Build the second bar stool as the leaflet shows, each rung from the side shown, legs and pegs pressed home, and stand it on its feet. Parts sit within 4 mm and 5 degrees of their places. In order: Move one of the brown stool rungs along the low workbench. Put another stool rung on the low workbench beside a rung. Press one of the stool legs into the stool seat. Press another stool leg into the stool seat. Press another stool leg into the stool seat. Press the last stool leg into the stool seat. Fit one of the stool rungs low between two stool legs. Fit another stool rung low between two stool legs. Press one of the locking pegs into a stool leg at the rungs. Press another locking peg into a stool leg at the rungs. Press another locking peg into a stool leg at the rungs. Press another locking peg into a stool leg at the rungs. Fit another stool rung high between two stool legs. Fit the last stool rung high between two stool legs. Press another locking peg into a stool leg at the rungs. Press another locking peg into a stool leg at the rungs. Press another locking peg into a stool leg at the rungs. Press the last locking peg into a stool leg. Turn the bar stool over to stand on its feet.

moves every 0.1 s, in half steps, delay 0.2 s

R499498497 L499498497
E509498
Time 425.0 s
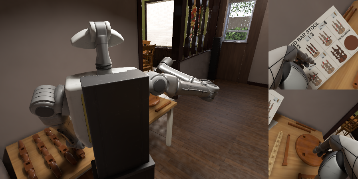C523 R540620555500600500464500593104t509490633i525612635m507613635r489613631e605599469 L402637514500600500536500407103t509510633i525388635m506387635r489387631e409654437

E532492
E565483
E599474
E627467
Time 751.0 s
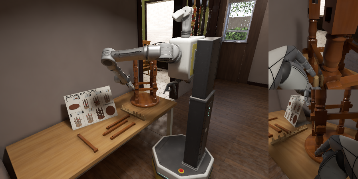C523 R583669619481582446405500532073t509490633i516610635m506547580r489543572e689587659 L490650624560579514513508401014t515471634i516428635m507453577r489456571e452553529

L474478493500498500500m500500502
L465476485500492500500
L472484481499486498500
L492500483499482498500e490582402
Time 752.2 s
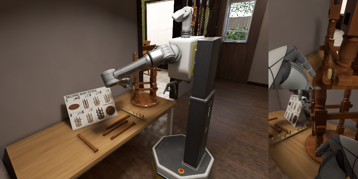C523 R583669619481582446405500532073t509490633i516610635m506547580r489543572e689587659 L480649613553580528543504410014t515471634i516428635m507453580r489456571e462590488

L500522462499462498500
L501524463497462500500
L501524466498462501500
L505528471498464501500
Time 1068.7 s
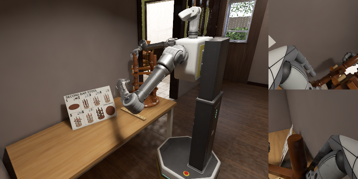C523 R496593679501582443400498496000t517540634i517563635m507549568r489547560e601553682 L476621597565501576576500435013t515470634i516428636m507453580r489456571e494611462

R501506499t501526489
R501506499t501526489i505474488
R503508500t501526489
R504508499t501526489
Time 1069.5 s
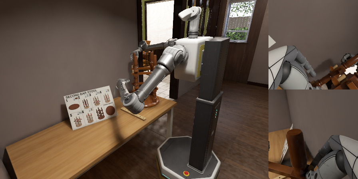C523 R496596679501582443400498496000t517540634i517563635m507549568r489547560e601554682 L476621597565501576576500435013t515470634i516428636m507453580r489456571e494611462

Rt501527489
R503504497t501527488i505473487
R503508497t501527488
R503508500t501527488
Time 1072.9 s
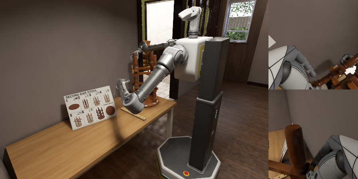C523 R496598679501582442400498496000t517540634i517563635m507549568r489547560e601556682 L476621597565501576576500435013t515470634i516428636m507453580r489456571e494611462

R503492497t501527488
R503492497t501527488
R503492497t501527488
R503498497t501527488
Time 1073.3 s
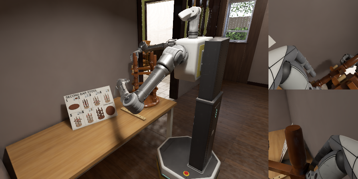C523 R496597679501582443400498496000t517540634i517563635m507549568r489547560e601555682 L476621598565501576576500435013t515470634i516428636m507453580r489456571e494611461

Rt501527488
Rt501527488
Rt501527488
Rt501527488
Rt501527488
Rt501523491i505477490
R503498500t500510497i502490497
Rt500499500i501500500
Ri500501500
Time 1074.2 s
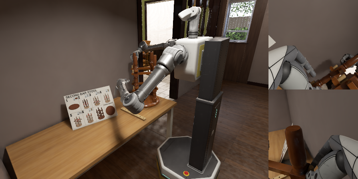C523 R496597679501582442400498496001t517539634i517563635m507549567r489547560e601555682 L476621597565501576576500435013t515470634i516428636m507453580r489456571e494611461

Rt500499500
Ri499500500
Rt500498500i500501500
Rt499493499i500506499m500500502r500499502
Rt499491500i500508500m500499505r500498505
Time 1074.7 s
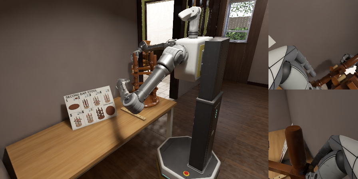C523 R496597679501582442400498496004t516537634i517565635m507549567r489547560e601556682 L476621597565501576576500435013t515470634i516428636m507453580r489456571e494611461

Rt499494500i499506500m500497506r500497507
Ri499502501m500500506r500498507
Rm500500503r500499506
Rm500500502
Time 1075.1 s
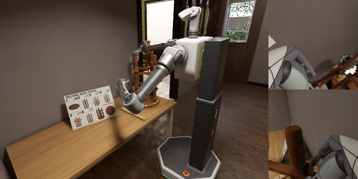C523 R496597679501582442400498496014t515529634i516573635m507546573r489543567e601556682 L476621597565501576576500435013t515470634i516428636m507453580r489456571e494611462

R501496501m499500502
R502494506m499501504
R500486516
R501478526m500500502
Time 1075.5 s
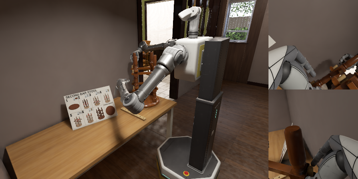C523 R496597680500582442400498496014t515529634i516572636m507547576r489543571e601555682 L476621597565501576576500435013t515470634i516428636m507453580r489456571e494611462

R511472536m500500502
R526470544
R554478543m500500502
R581488538501500499500
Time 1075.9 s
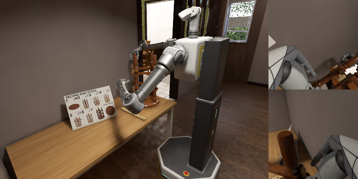C523 R497592687500582442400498496015t515529634i516572636m507547579r489543571e599553681 L476621597565501576576500435013t515470634i516428636m507453580r489456571e494611462

R596494533500502497500
R597494531
R596502530493504501500
R592514528486508502500
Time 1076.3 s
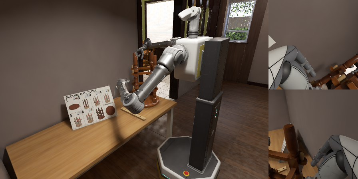C523 R515590695500582443400499497014t515529634i516572636m507547580r489543571e615551686 L476621597565501576576500435013t515470634i516428636m507453580r489456571e494611461

R583530525480514504500
R571542523475518508500
R564550518474520510500
R559552515473520508500
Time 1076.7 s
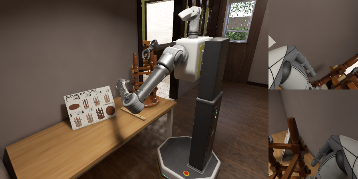C523 R531596700492574434400495507014t515529634i516572636m507547580r489543571e633557688 L476621597565501576576500435013t515470634i516428636m507453580r489456571e494611462

R556552512471520510500
R553550512472520511500
R552550507472520511500
R549550502474522510500
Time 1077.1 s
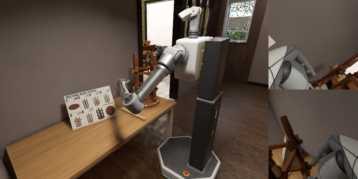C523 R544607703475557422403490524014t515529634i516572636m507547580r489543571e646567685 L476621598565501576576500435013t515470634i516428636m507453580r489456571e494611462

R546550497473522508500
R542550493474520510500
R535552488472520511500
R529552485472520511500
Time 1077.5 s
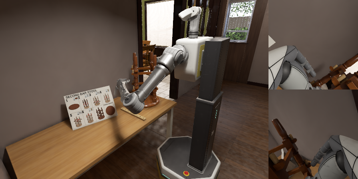C523 R552617703459540418409490540014t515529634i516572636m507547580r489543571e657577681 L476621598565501576576500435013t515470634i516428636m507453580r489456571e494611462

R527554479474520510500
R527560476474520510500
R527558473474520510500
R526552475472520511500
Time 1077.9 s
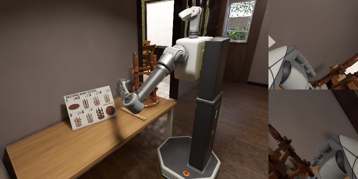C523 R557627700447523419416492553014t515529634i516572636m507547580r489543571e665588674 L476621598565501576576500435013t515470634i516428636m507453580r489456571e494611462

R521546476475520508500
R517540477480516507500
R514532482484512506500
R512524487488508505500
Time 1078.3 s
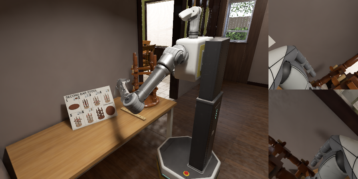C523 R561636696435506424424498565014t515529634i516572636m507547580r489543571e671599666 L476621598565501576576500435013t515470634i516428636m507453580r489456571e494611462

R509512492
R503502495499502501500
R500498497
hold
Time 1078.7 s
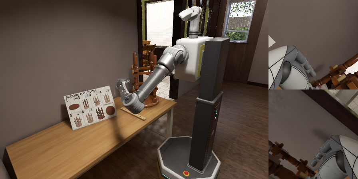C523 R562639694432500427427499568014t515529634i516572636m507547580r489543571e673602663 L476621598565501576576500435013t515470634i516428636m507453580r489456571e494611462

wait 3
R499498496
hold
hold
R501498499
hold
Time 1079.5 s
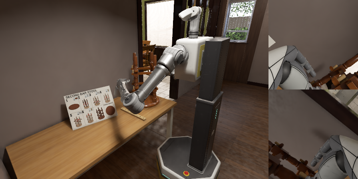C523 R562639694432500427427499568014t515529634i516572636m507547580r489543571e672603663 L476621598565501576576500435013t515470634i516428636m507453580r489456571e494611462

Ri500501500
Rt499493502i501509502m500501505r500499503
Rt497480503i502522503m499509531r499498520
Rt495468500i506532500m497538550r498522550
Rt496472498i504527497m500561546r498558556
Rt497479496i503518496m501556524r500564539
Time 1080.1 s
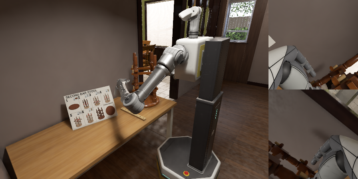C523 R562639694432500427427499568036t513517637i517589639m505549599r489540583e672603663 L476621598565501576576500435013t515470634i516428636m507453580r489456571e494611462

Ri504511497m501528505r501549511
Rm501511500r501521499
Rr500510498
Rt500499500
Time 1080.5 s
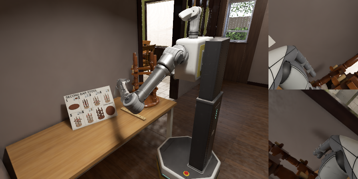C523 R562639694432500427427499568102t509491633i523609636m506609635r488607633e672603663 L476621598565501576576500435013t515470634i516428636m507453580r489456571e494611462

Lt500501501i500499500m500500501
Lt499507502i500491502m499500508r500501503
Lt496520502i501478502m498494529r500503519
Lt495530500i504468500m497462550r498480549
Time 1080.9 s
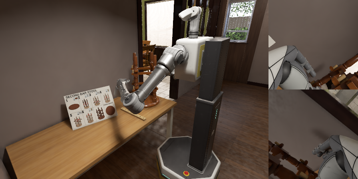C523 R562639694432500427427499568104t509490633i524608636m507612636r488613631e672603663 L476621598565501576576500435016t515472635i516426636m507453582r489457572e494611462

Lt495531497i508470497m498440545r496443556
Lt497522496m501444525r497430538
Lt498512498i505492498m503472505r501448511
Lm502487500r503481499
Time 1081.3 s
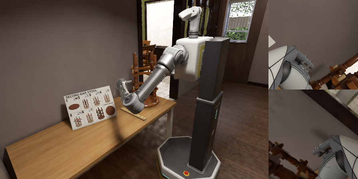C523 R562639694432500427427499568104t509490633i524608636m507612636r488613631e672603663 L476621598565501576576500435093t509505634i523392636m504400635r486410633e494611462

Lr502493499
Lr501497500
R500500497 L503504500
R498508494 L508516506
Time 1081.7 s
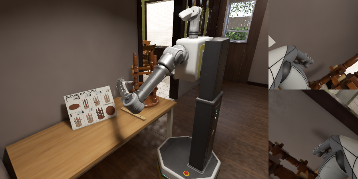C523 R562639694432500427427499568104t509490633i524608636m507612636r488613631e672603663 L476621598565501576576500435103t509511633i525388635m506388635r489387632e494611462

R494520490 L513534512
R488532484 L519554518
R484542479 L523570523
R482548476 L524582527
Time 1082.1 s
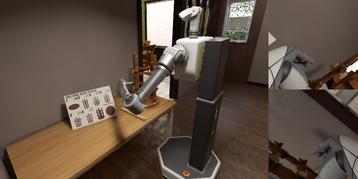C523 R561644692432500427427499568104t509490633i524608636m507612636r488613631e670605662 L479627600565501576576500435103t509511633i525388635m506387635r489387632e498617465

R480552475499500499500 L525588528
R479552476 L526588530e548552554
R479552479 L526588530e546546555
R480554478501500499500 L528588529e546542558
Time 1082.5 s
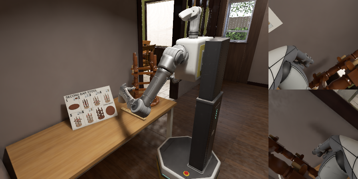C523 R557653688432500427427500568104t509490633i524608636m507612636r488613631e664612659 L483643606565500576576500435103t509511633i525388635m506387635r489387632e509629475

R483552478 L525584526e543536558
R484544479 L521572521e535526552
R487534482 L517558517e524518543
R491524487 L512542513
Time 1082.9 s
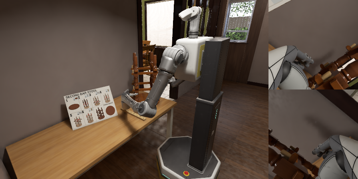C523 R553664684432500427427500568104t509490633i524608636m507612636r488613631e657618656 L488661612565500576576500435103t509510633i525388635m506387635r489387632e518637487

R494514490 L508528509
hold
R499500496 L501502499
hold
